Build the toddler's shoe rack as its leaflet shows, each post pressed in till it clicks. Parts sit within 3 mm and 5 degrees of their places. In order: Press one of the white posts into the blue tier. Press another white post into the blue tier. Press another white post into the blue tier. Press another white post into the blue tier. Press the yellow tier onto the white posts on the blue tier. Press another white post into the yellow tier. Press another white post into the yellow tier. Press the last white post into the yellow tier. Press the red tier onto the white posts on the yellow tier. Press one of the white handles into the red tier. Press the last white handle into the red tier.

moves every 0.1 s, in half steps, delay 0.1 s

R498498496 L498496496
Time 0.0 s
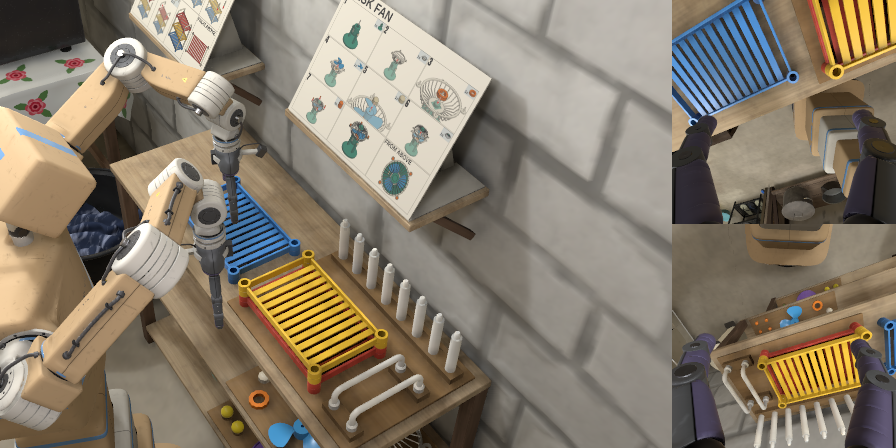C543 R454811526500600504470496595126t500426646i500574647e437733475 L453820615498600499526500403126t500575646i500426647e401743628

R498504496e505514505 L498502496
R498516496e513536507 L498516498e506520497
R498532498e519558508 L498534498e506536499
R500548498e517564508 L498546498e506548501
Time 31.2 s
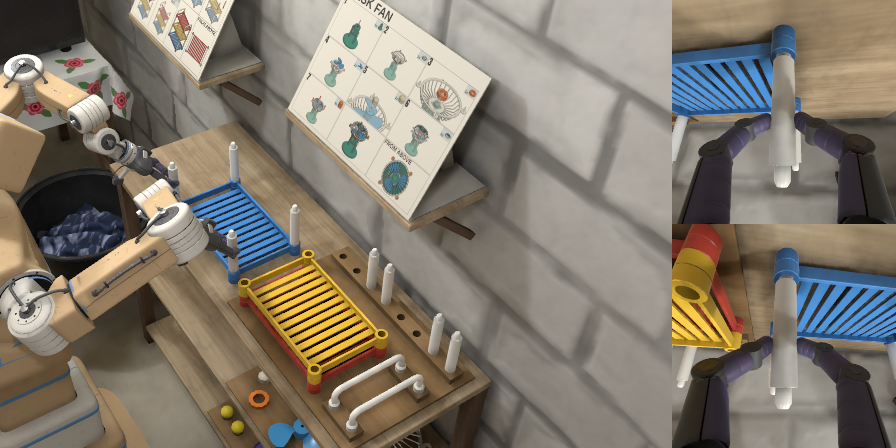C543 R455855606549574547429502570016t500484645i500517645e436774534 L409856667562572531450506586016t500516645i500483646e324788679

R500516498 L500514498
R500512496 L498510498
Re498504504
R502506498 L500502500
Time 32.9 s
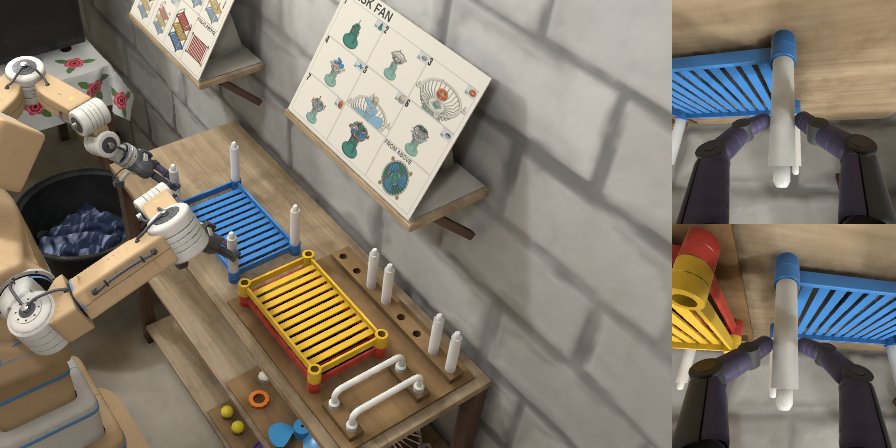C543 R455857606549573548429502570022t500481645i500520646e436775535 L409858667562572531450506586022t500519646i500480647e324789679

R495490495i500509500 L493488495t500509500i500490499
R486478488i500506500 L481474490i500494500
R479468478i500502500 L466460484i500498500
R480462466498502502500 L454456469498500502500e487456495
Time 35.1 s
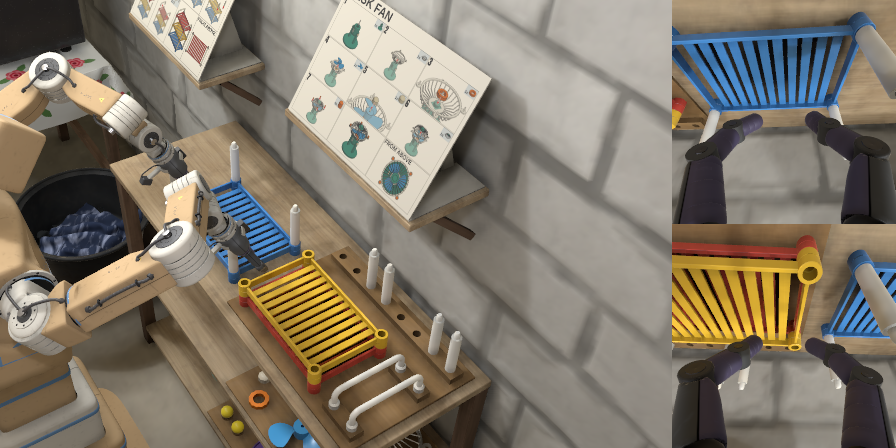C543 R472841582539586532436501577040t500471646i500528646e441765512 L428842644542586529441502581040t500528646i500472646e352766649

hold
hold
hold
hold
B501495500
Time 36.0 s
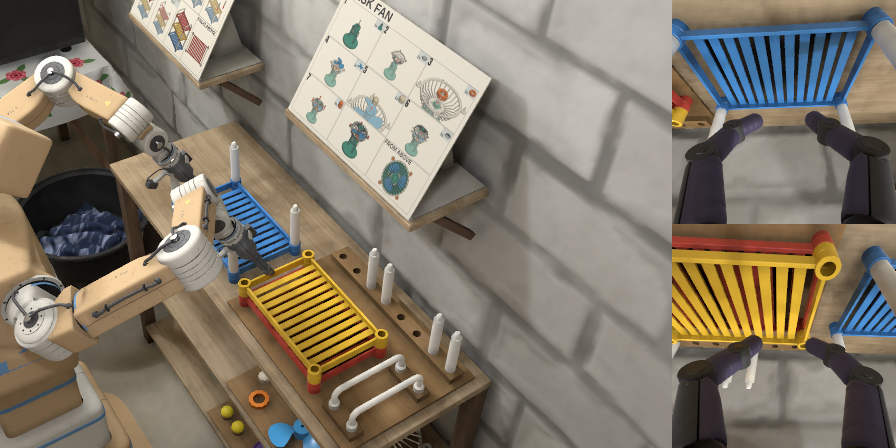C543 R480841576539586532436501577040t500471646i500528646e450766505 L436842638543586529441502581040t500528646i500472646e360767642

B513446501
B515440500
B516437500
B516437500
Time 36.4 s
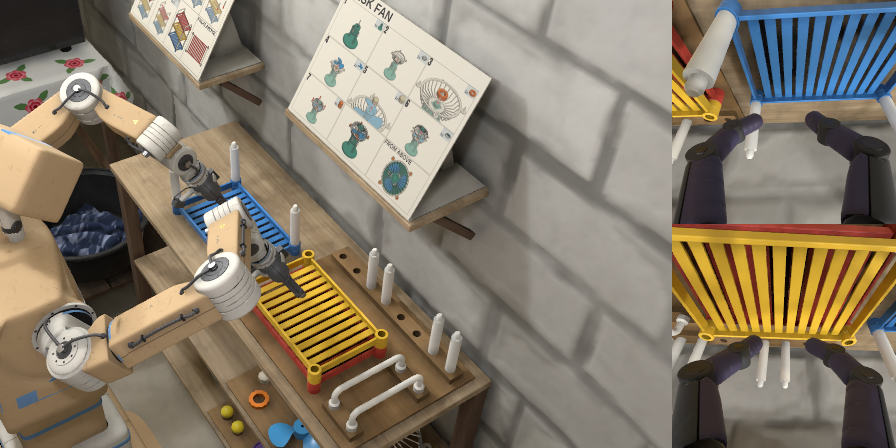C543 R496841561539586532436501577040t500471646i500528646e464766493 L453842623543586529441502580040t500528646i500472646e374766630

B515440500
B514443500
B512450500
B510459500
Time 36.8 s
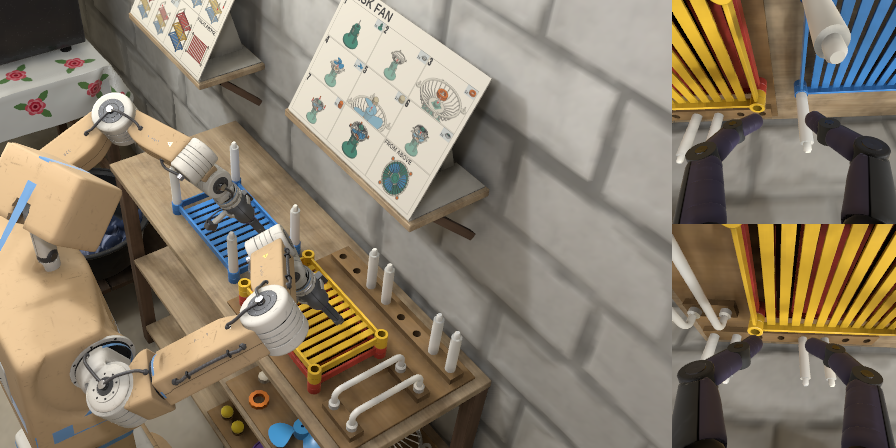C543 R516842544539586532436500577040t500471646i500528646e484765475 L473842605542586530441501580040t500528646i500472646e394766612

B507468500
B505480500
hold
hold
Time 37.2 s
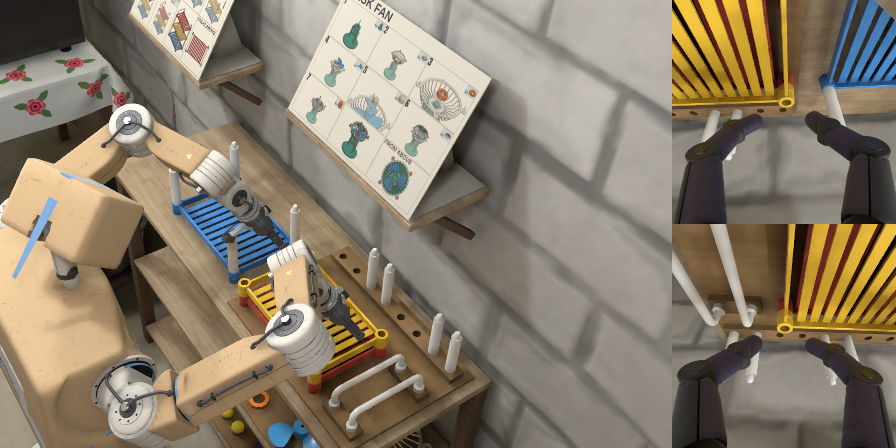C543 R525842536539586532436500577040t500471646i500528646e495765466 L482842597542586530441501580040t500528646i500472646e405766603

hold
hold
hold
hold
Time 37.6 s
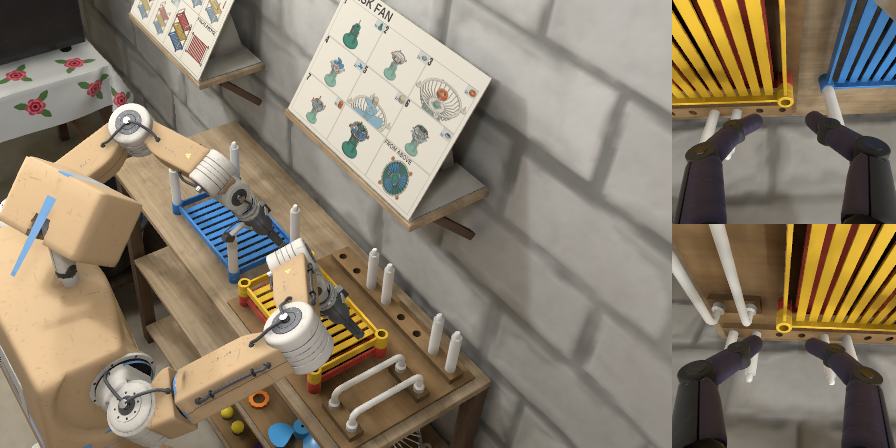C543 R525841536539586532436501577040t500471646i500528646e495765466 L481842598542586530441502580040t500528646i500472646e405766603

hold
R496500500 L496500500i500501500
R496518500t500511500i500489500 L494520501t500489500i500512500
R496540502 L494542499
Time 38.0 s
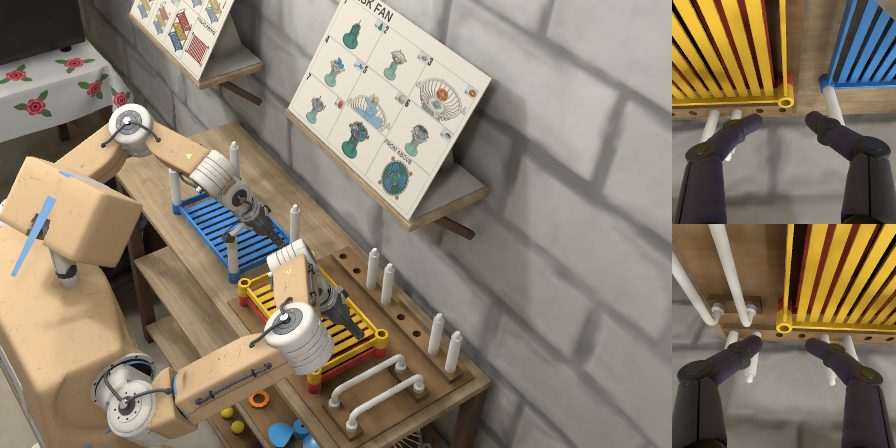C543 R525843536539586532436501577036t500474646i500526646e495766466 L481844598542586530441502580035t500526646i500474647e405767603

R496560502t500502500i500496500 L492562501t500498500i500504499
R496570500t500512495i500481493 L490570501t500488496i500519493
R496562500t500505499i500494498 L492564503t500495499i500508498
R496542498t500516494i500479491 L498546502t500484494i500521491
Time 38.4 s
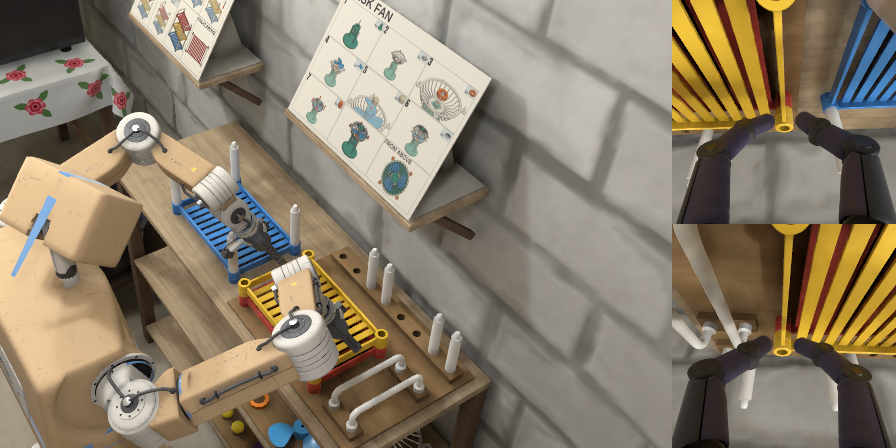C543 R525856537539586532436501577011t500485644i500512644e498773468 L480857598542586530440501580011t500515644i500488644e407774605

R496520498t500497503i500506504 L498524500t500504502i500494503
R496504498t500503500i500494499 L496506498t500506503i500490504
Rt500492504i500511505
Rt500495502
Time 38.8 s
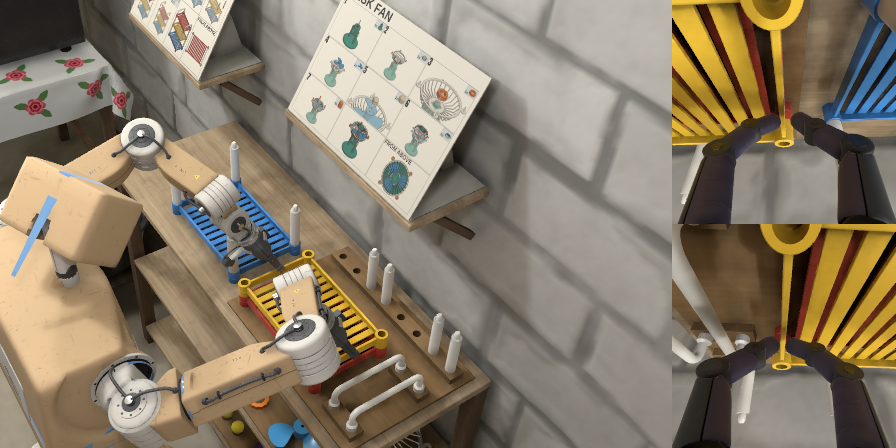C543 R524860537539586532436501577002t500489644i500508644e499776469 L480862598542586530441502580012t500516645i500487645e408778606

Li500498501
hold
R500496498 L500498498
L500496498
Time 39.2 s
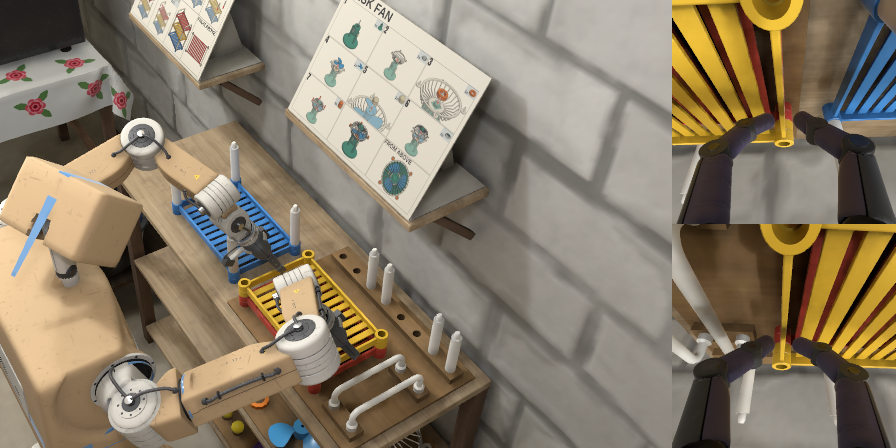C543 R524860537539586532436501577016t500483646i500516646e499776469 L480862598542586530440502580017t500517646i500483647e408778606

L500496498
hold
hold
R496506497 L496506498
R496516497 L494516499
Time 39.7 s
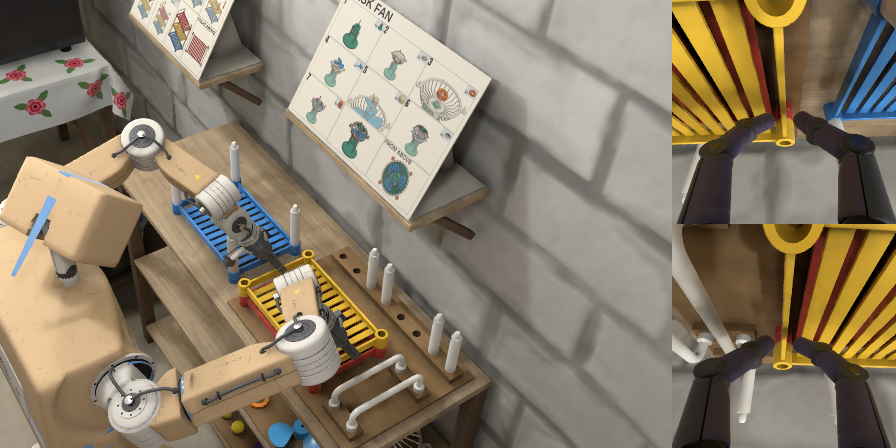C543 R525860536539586532436501577016t500483646i500516646e499776468 L481861598542586530440502580017t500517646i500483647e408778606

R498520498 L494520499
R498518500 L496518498
R498514500e499506510 L496512498
R496508498 L496506500
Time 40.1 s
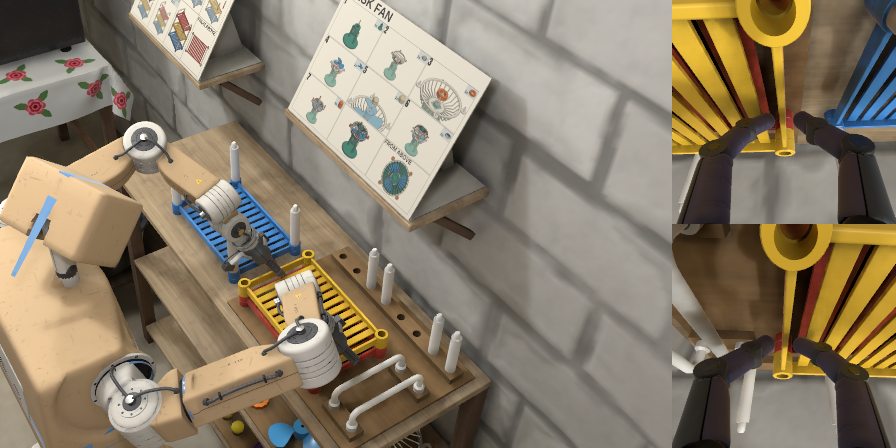C543 R524865536539586532436501577016t500483646i500516646e499779469 L480866598542586530441502580017t500517646i500483647e409781606

R496502500 L496502500
hold
hold
hold
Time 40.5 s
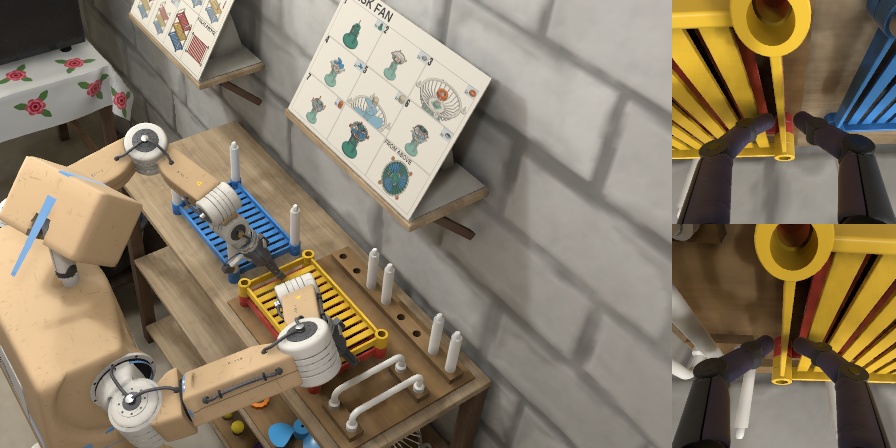C543 R524866536539586532436501577016t500483646i500516646e499779470 L480867598542586530441502580017t500517646i500483647e409781606

R498498500500502498500t500505500i500495500 L498500498t500495500i500505500
R496500500 L500502496
R496502500t500506500i500495500 Lt500495500i500505500
Rt500506500i500495500 Lt500495500i500505500
Rt500505500i500495500 Lt500495500i500505500
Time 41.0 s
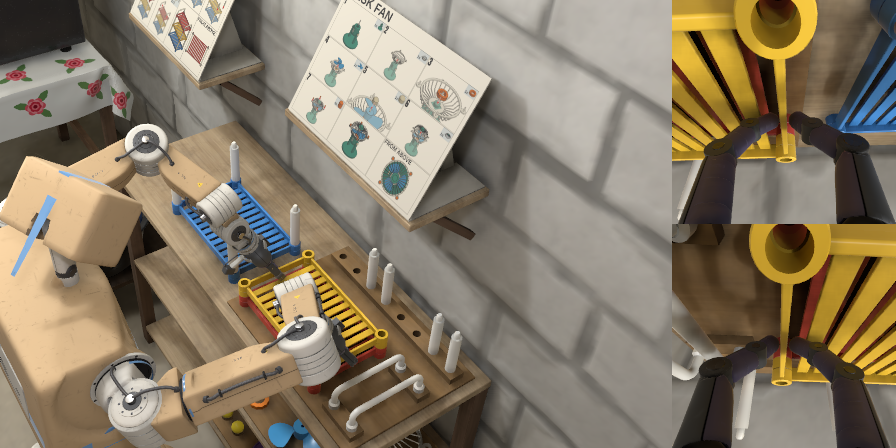C543 R524867536540586531437501577007t500488646i500512647e499780470 L480868598542586530440502580008t500512646i500488647e410782606

Rt500500499i500495500 Lt500495500i500505500
R498498500t500507497i500492496 Lt500494498i500508497
Rt500519490i500475486 Lt500483491i500525486
R498498498t500530482i500463473 Lt500473482i500539472
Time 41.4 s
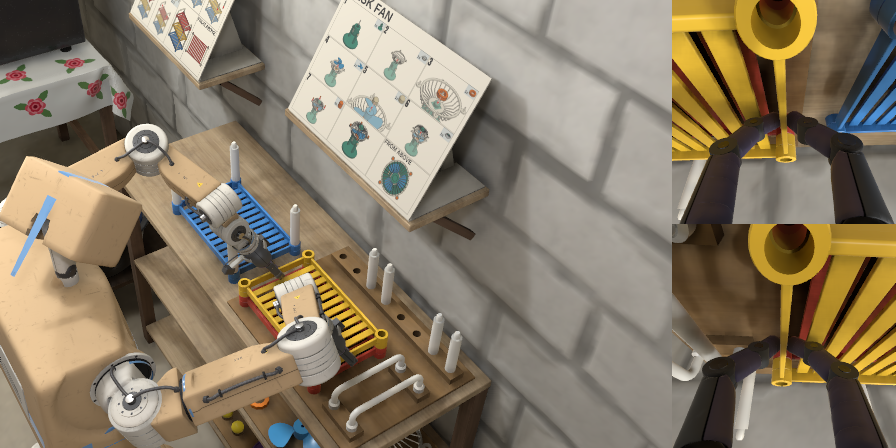C543 R524867536540586531437501577001t500491646i500508646e499780471 L480868598542586530440502580001t500509646i500491647e410782606

Rt500532479i500459468 Lt500470479i500542467
R496492500 L496492497t500470480i500542467
R496488500t500530480 L498488498
R496480500 L498480498
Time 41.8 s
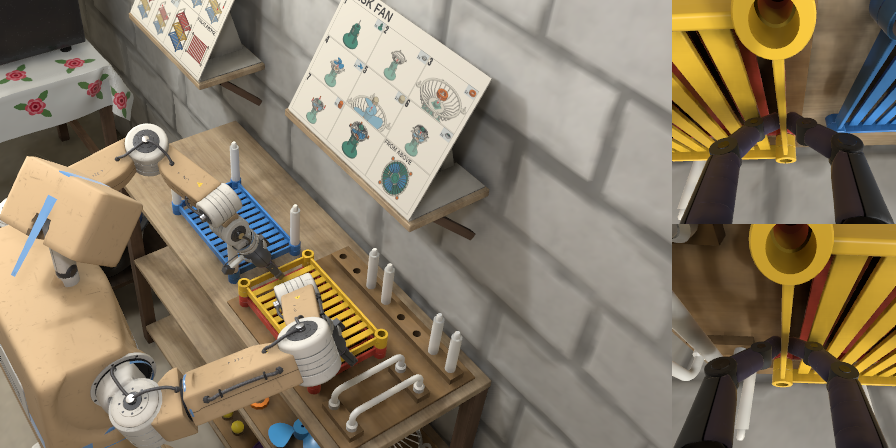C543 R524866536540586531437501577000t500492645i500508646e499780470 L480867598542586530441502580000t500507645i500492646e409782606

R496474500 L498472498e497480494
R496466500 L498466500
R498464500 L498464500
R498476500 L498476500
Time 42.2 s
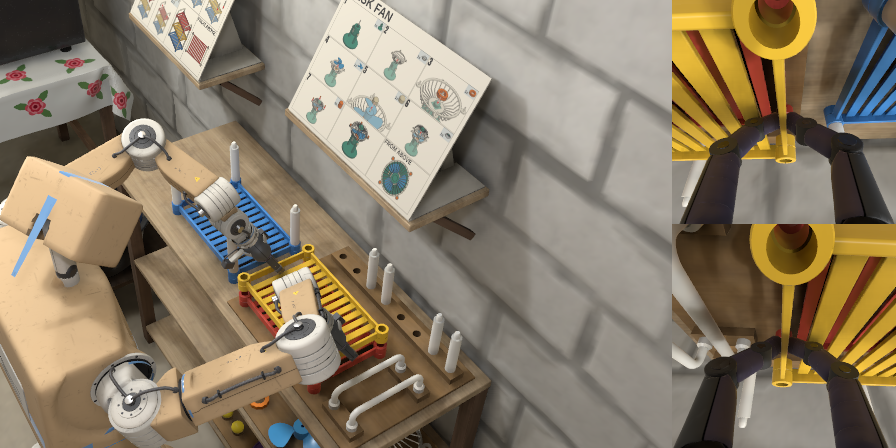C543 R524861536540586532437501577000t500492645i500508646e499777469 L480862598543586530441502580000t500507645i500492646e409778605

R498490500 L498490498
hold
hold
R491468509 L491470509
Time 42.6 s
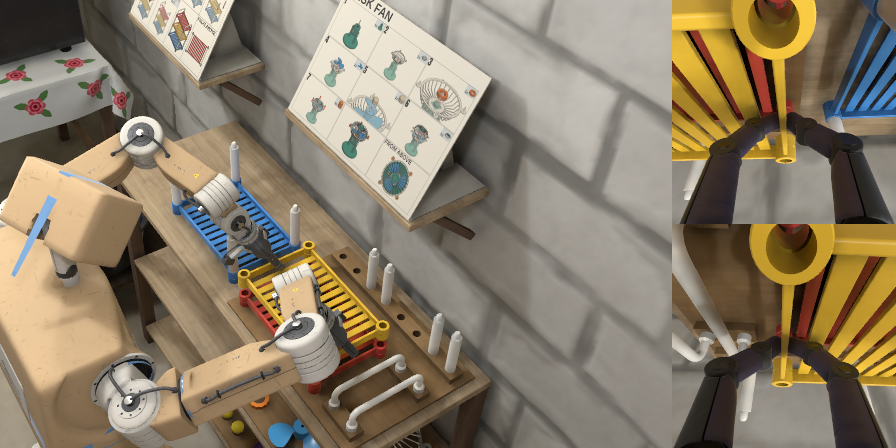C543 R525860536540586531437501577000t500492645i500508646e498776469 L480860598542586530441502580000t500507645i500492646e408776605

R486440522500498500500 L482440520
R474420539 L474418533
R466414552 L467412544
R459412565e451454560 L463416559
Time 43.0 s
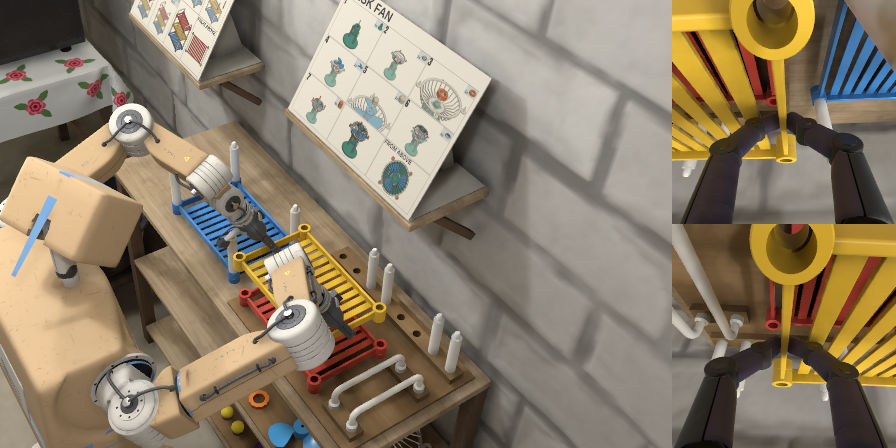C543 R522847542540586532436501577000t500492645i500508646e496770472 L477848603543585530441502580000t500507645i500492646e403770608

R456418568e439450564 L461424565e443456525
R459434559498498500500e440458557 L462440557e449458514
R467450546e453472546 L469452544500498500500e461470511
R481472526 L483472522
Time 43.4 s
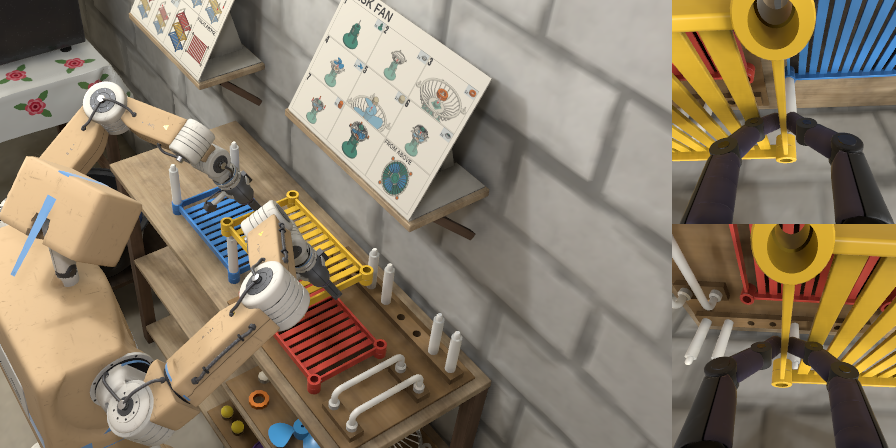C543 R514833555540587531436502577000t500492645i500508646e484760483 L469834616543585530440502580000t500507645i500492646e391761614

R493488509 L495488507
L500498496500500502500
hold
L500496496
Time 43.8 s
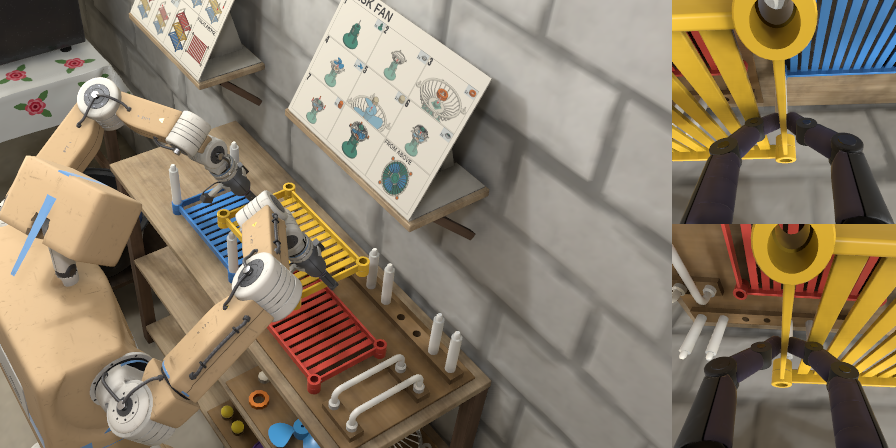C543 R512831557539587531436502577000t500492645i500508646e481758486 L468832618542586530440502580000t500507645i500492646e388759615

B500506500
B501516500
B501528499
R493498505500500500500 B502539499
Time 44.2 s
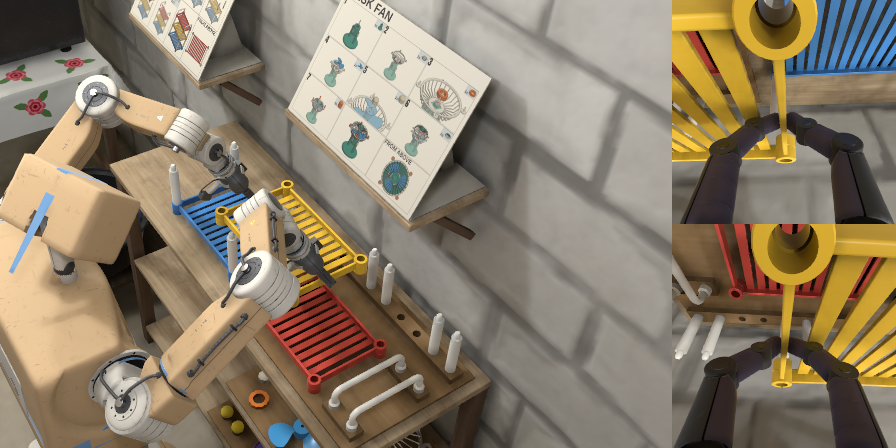C543 R510830560539586531436502576000t500492645i500508646e479758489 L466831621542586530440501580000t500507645i500492646e386759617

B502549499
B502556500
B502560500
B503564499
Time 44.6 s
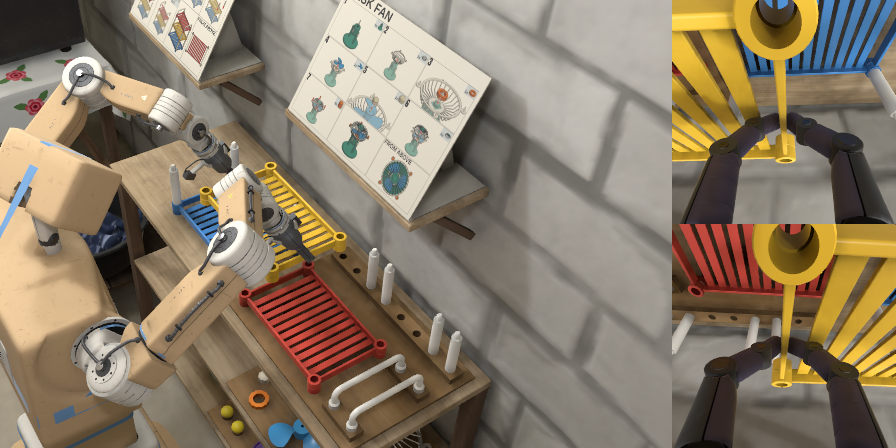C543 R498831579539587531436502577000t500492645i500508646e469758505 L454832640542586530440502580000t500507645i500492646e375759635

B503565499
B503565499
B502562500
B502555500
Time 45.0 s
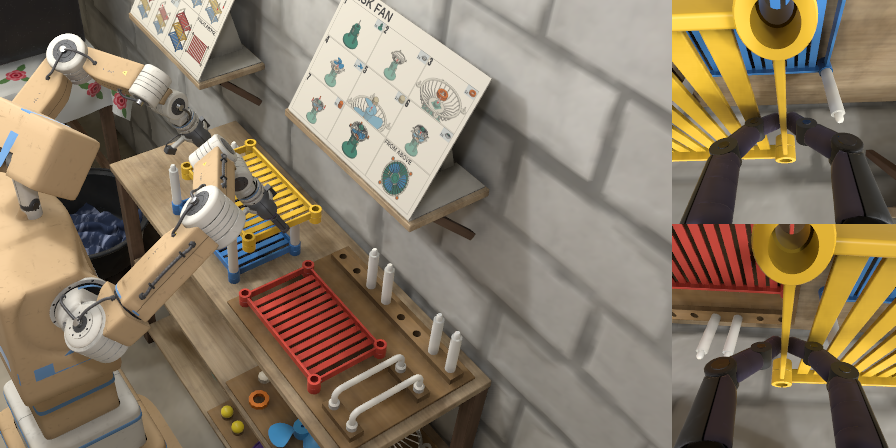C543 R482831605540587531436502577000t500492645i500508646e450758534 L437832666542586529440502580000t500507645i500492646e357759663

B502546500
B502536499
R501498494 B501525499
B500513500
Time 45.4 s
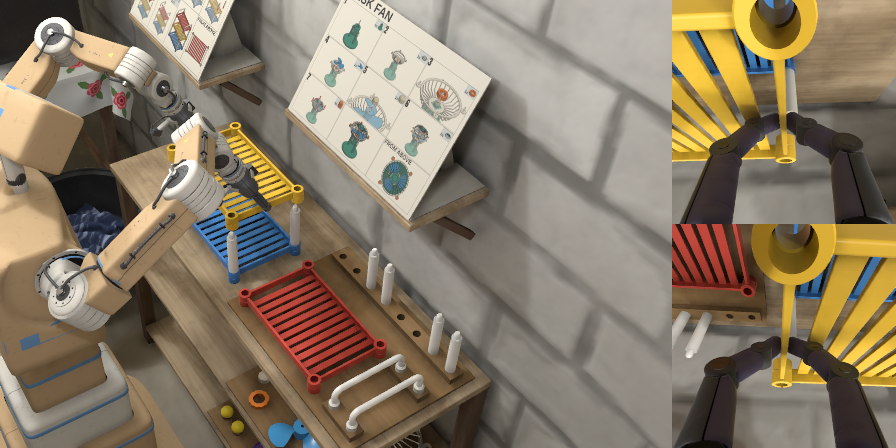C543 R474831618540587531436502577000t500492645i500508646e443758545 L430832679542586529440502580000t500507645i500492646e351759675

hold
hold
hold
hold
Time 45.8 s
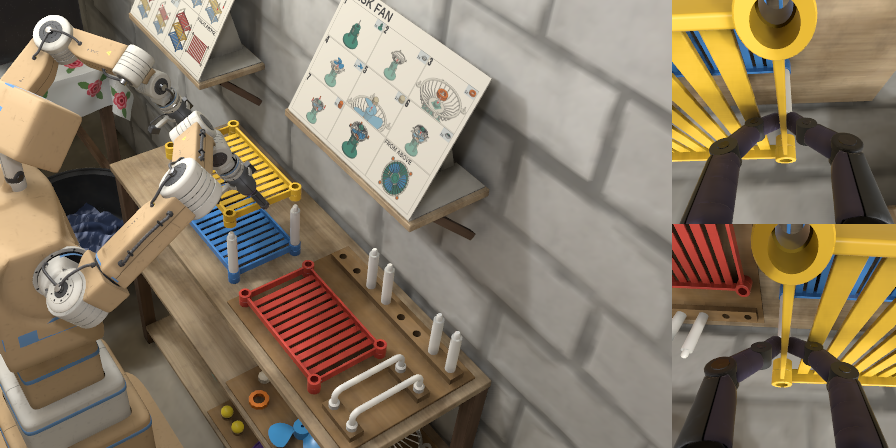C543 R473831619539587531436501577000t500492645i500508646e441758548 L429831680542586530440501580000t500507645i500492646e349759677

hold
hold
hold
R502508496 L497504494
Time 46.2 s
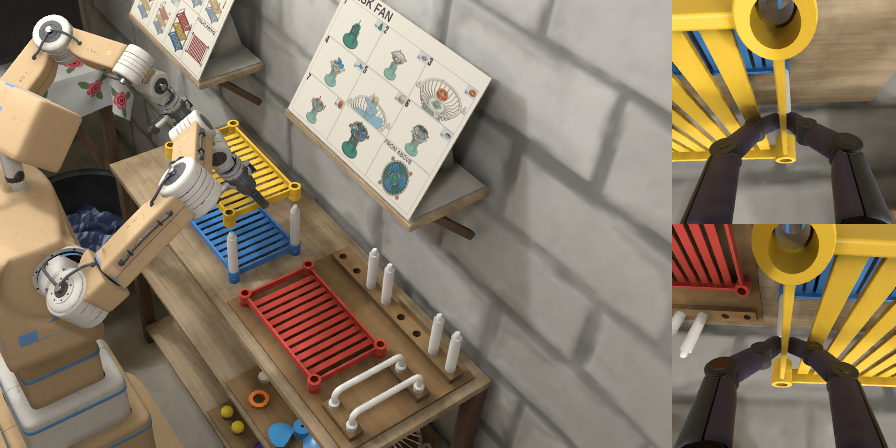C543 R473831619539587531436502577000t500492645i500508646e441758548 L428831680542586529440502580000t500507645i500492646e348759678

R502518496502498500500 L497512494502498500500
R500520496 L498518496
R500514496 L500518498
R498506496498500500500
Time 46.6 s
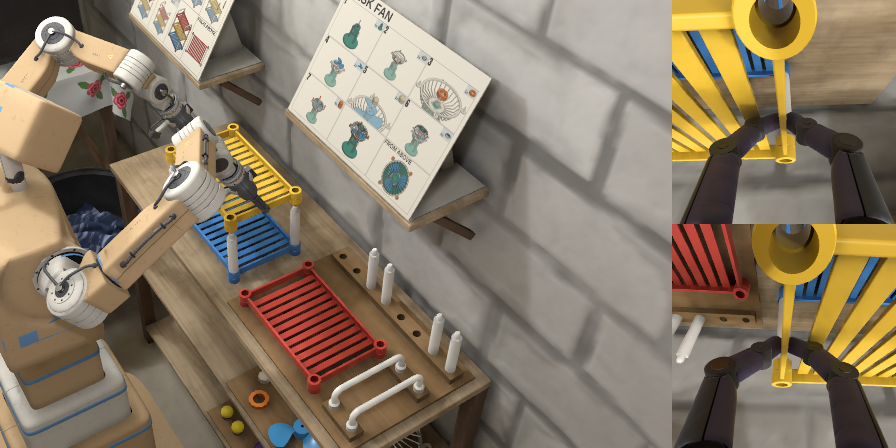C543 R473835619539586532436501576000t500492645i500508646e443761548 L429835680542586530440501580000t500507645i500492646e350761678

hold
hold
hold
R500502498 L498502496500498500500
R500508498500498500500 L496508497
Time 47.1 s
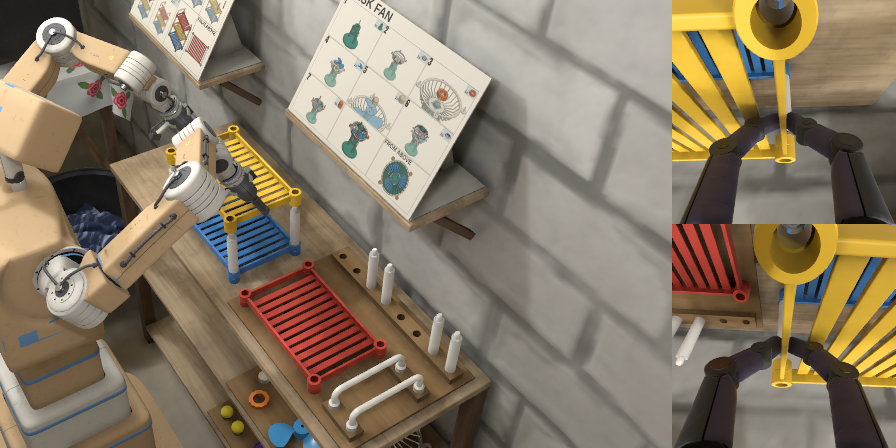C543 R473835619539587531436502576000t500492645i500508646e443761548 L429836680542586530440501580000t500507645i500492646e350761678

R500510496 L498510496
R500510496 L498510498
R498512496 L498512498
R498514496 L496514498
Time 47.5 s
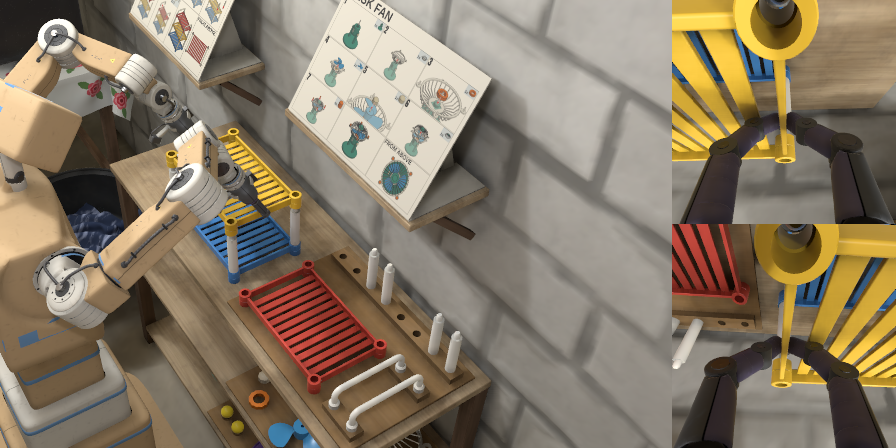C543 R473838619539587532435501576000t500493645i500508646e444762548 L428838680542586531439501579000t500507645i500492646e350762679

R498514496 L496512498
R498510498 L496508498
R500504498 L496504498
hold
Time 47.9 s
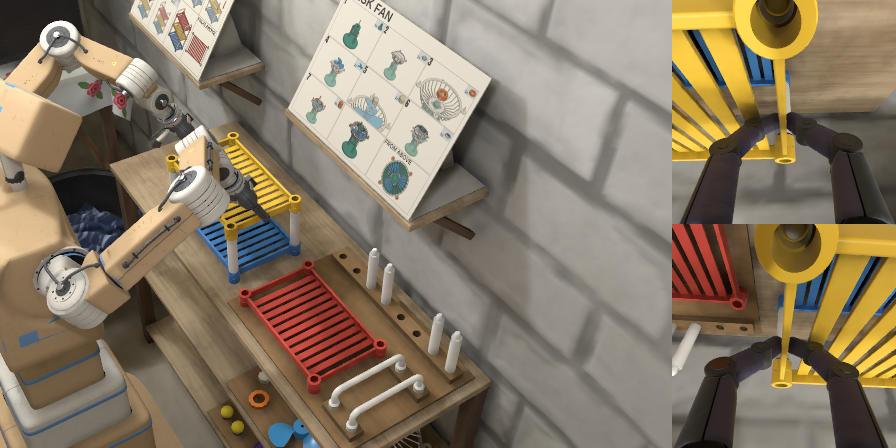C543 R473841619539587532435502576000t500493645i500508646e445764549 L428842680542586531439501579000t500507645i500492646e351764680

L498496498
Rt500529481i500459468
R498498496t500523487i500466478 L498496498t500477487i500535478
R498500496t500508496i500487494 L500498498t500492496i500513494
R498500498498500500500t500499500i500501500 L500500498500500502500t500501500i500499500
Rt500497500i500503500 Lt500503500i500497500
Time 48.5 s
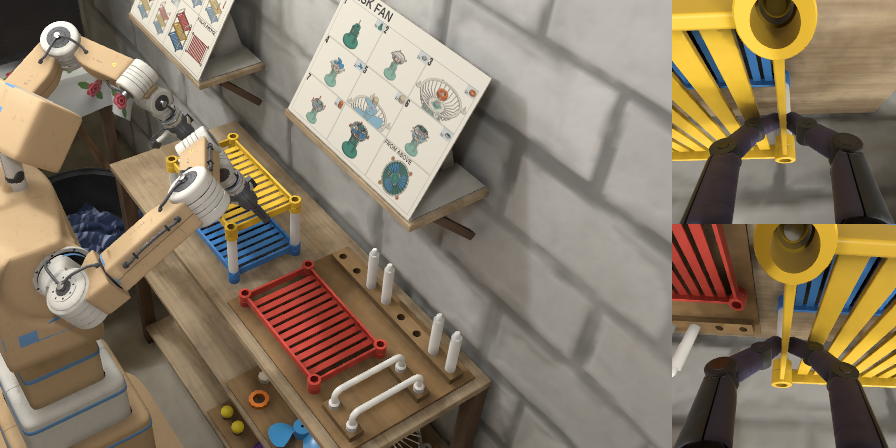C543 R473841619539587532435502576000t500492645i500509646e445764549 L428842680541586531439501579001t500508646i500491647e351765679

R500500498t500495500i500504500 Lt500504500i500496500
R500498498t500493500i500506500 Lt500507500i500494500
R498496498i500507500 L500496498
R496492498t500497500i500508501 L500492496i500494500
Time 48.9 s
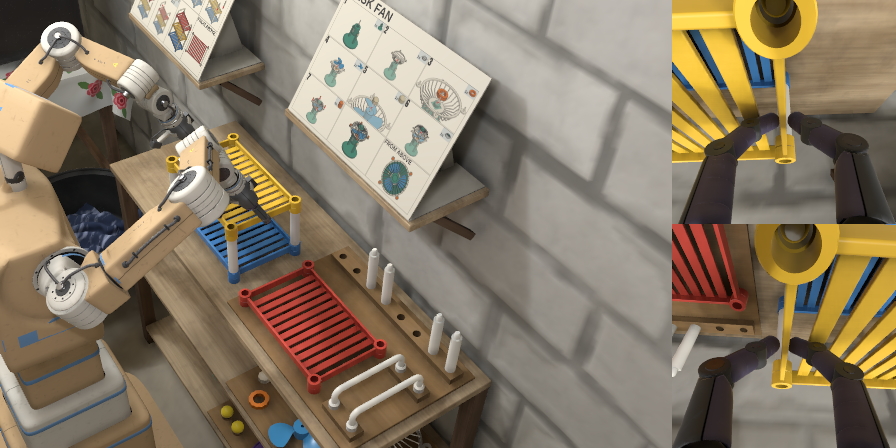C543 R473842619539587531435502576008t500486646i500511645e445764549 L428842680541586531439501579008t500513646i500488646e351765679

R496488498 L500486496t500501500
R498474500i500506502 L502466496i500495501
R504460502502502498500 L511450495502502498500i500498501
R525456505507506491500i500500501 L539456485505504491500i500501500
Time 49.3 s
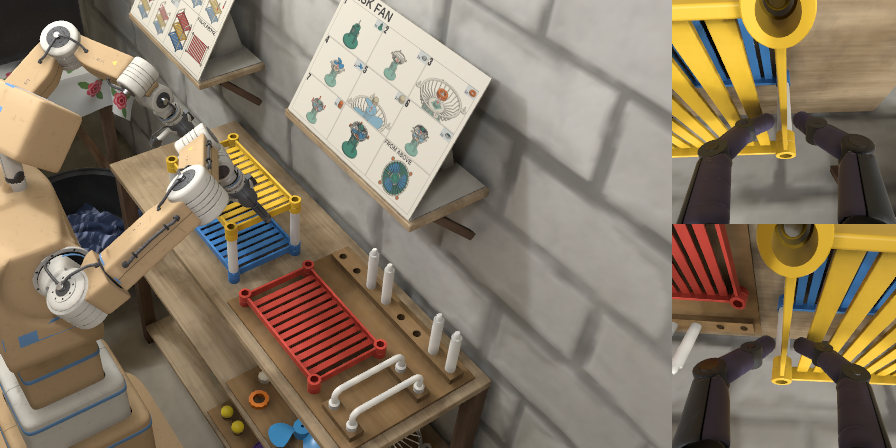C543 R473839619539587531435502576018t500484646i500518646e444763549 L429839680541586531439501579017t500517646i500483646e351763679

R546460511510508487500i500497500 L566472478510508485500i500502500
R558468515514510482500 L587482471512510482500e548506460
R556478517514510480500 L591486469512510480500e549510458
R546482515512508482500 L578486475510510483500
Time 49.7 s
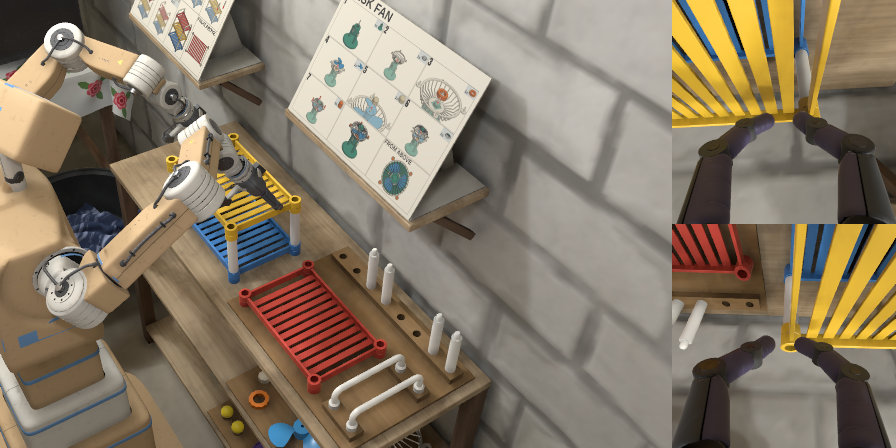C543 R482831622547581534439502579017t500484646i500517647e443761549 L442832676550580533443501582017t500517646i500483647e357762672

R533486508509506487500 L552488484509508487500
R515492504505504491500 L525490493505504491500
L508494497
R498496498
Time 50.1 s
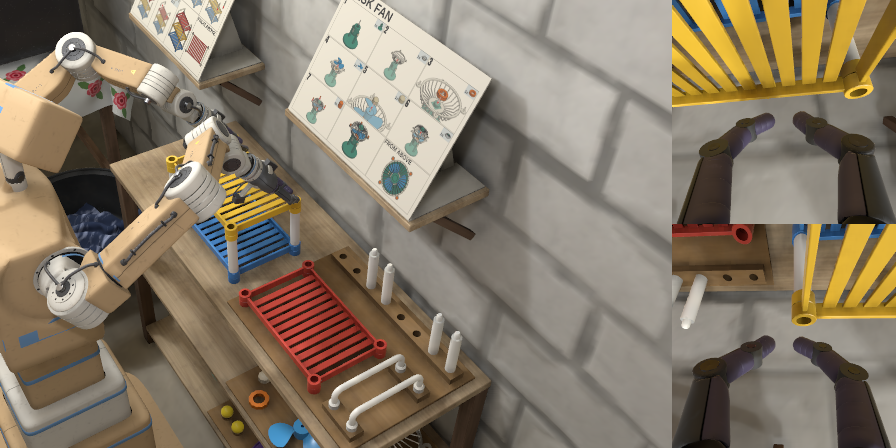C543 R490828625556574536443503582016t500484646i500516647e443763550 L455830673558574534448501585016t500517646i500484647e363763667

L498498498
hold
B501496500
R498498498 B502487500
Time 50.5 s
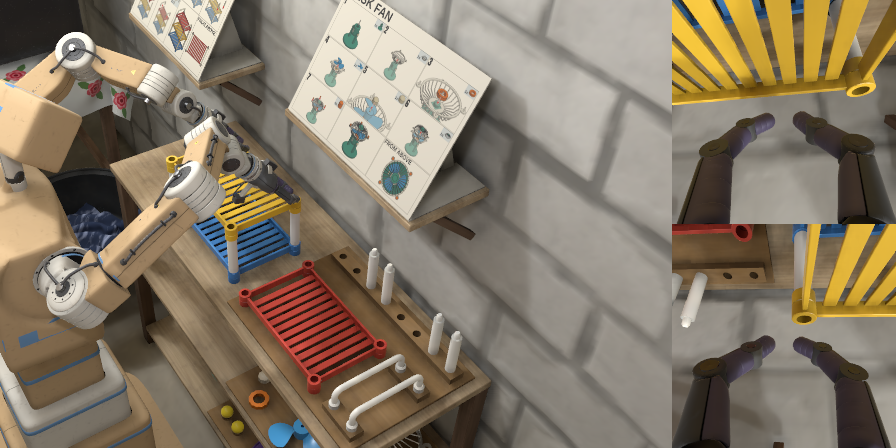C543 R490828624557574536444503582016t500484646i500516647e443763550 L455830673559573534448502585016t500517646i500484647e363763667

B503478500
B505468500
B507460500
B508453500
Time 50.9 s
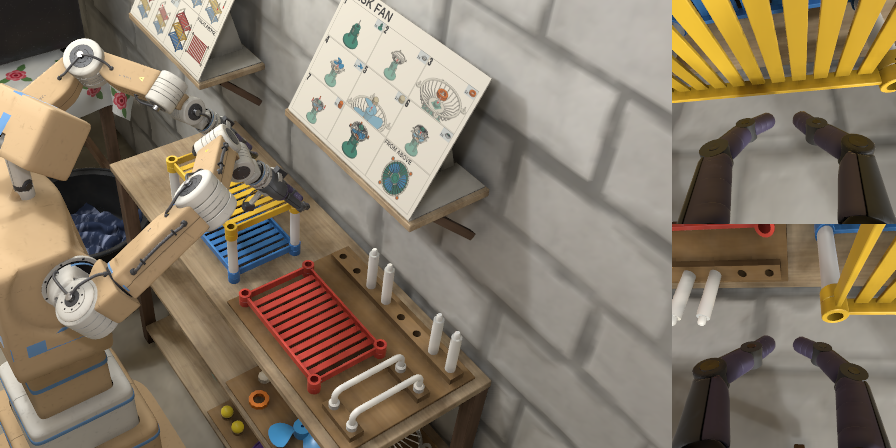C543 R498828616557574536444503582016t500484646i500516647e449763544 L463830665559573534448502585016t500517646i500484647e369763660

B509447500
B510440500
B510435499
B511432499
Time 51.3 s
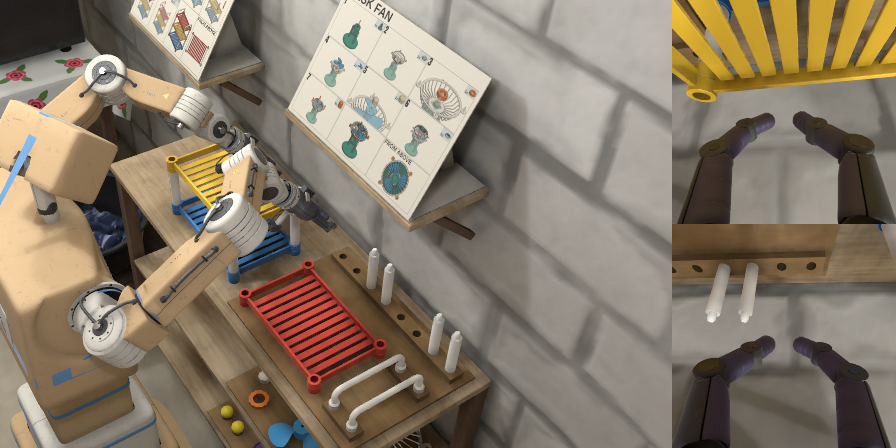C543 R514828600557574536443503582016t500484646i500516647e465763528 L479830648559573534448502585016t500517646i500484647e385764644

B511431500
B511430500
B511432499
B511434499
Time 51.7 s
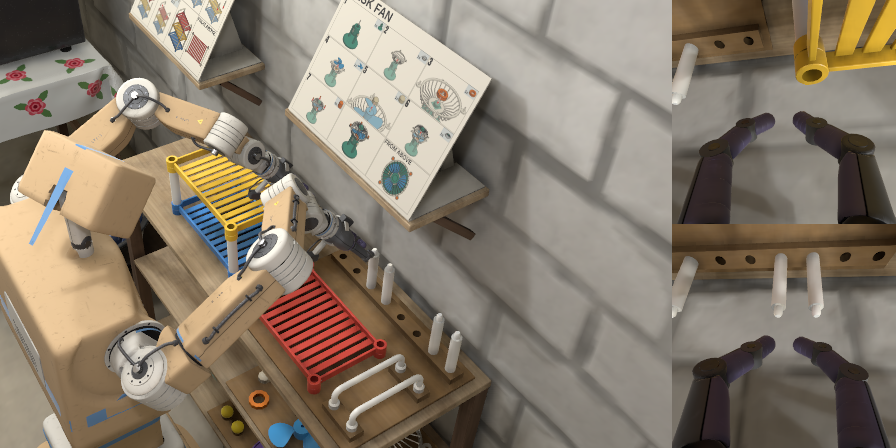C543 R535828577557574536444503583016t500484646i500516647e485763506 L500830626559573534448502585016t500517646i500484647e405763623

B510438500
B509444500
B508450500
B507456500
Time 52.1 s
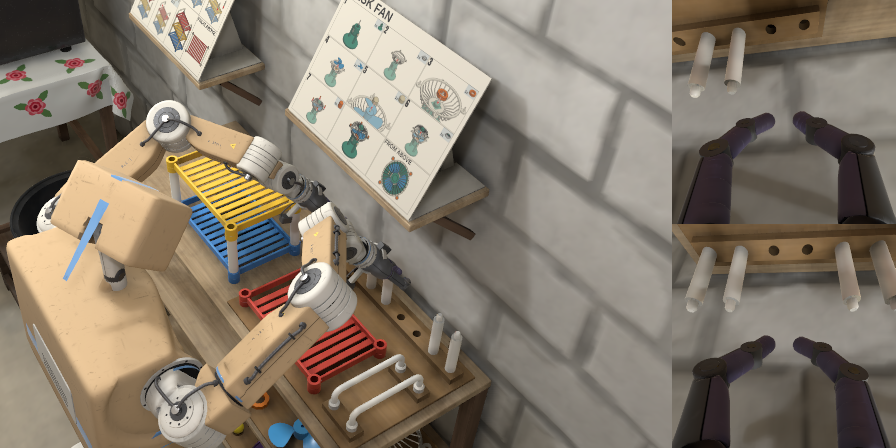C543 R553828558557574536444503583016t500484646i500516647e504763486 L518830606559573534448502586016t500517646i500484647e424763603

B506465500
B504474499
B503483499
B501492500
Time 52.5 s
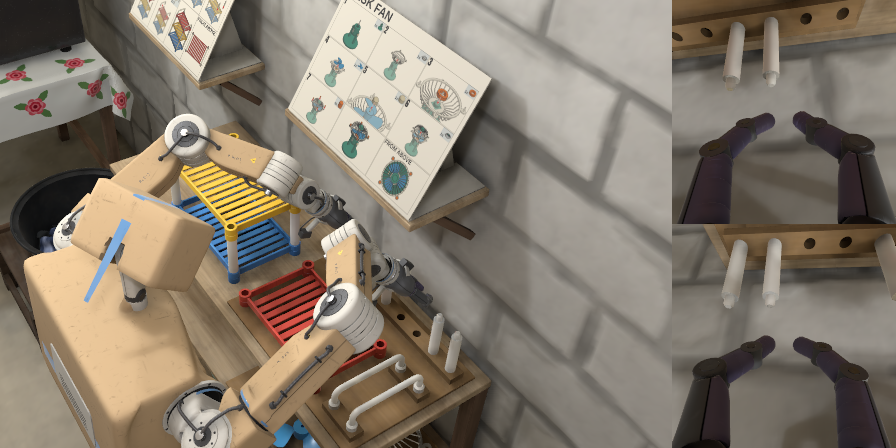C543 R563828548557574536444503583016t500484646i500516647e514763475 L528830596559573534448502586016t500517646i500484647e435763592

hold
hold
hold
hold
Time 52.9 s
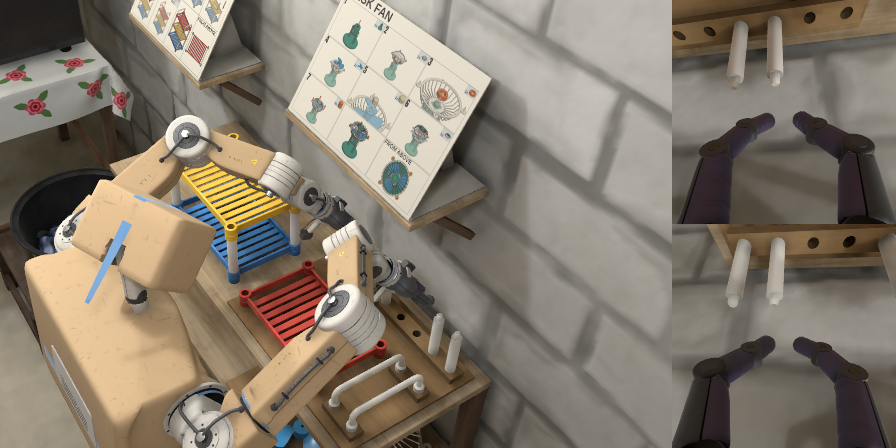C543 R563828547557574536444503583016t500484646i500516647e516763473 L528830596559573534448502586016t500517646i500484647e436763590

hold
hold
R502524496t500495501i500505500 L502524498t500505500i500495500
R505554493t500490501i500510500 L505554495t500510500i500490500
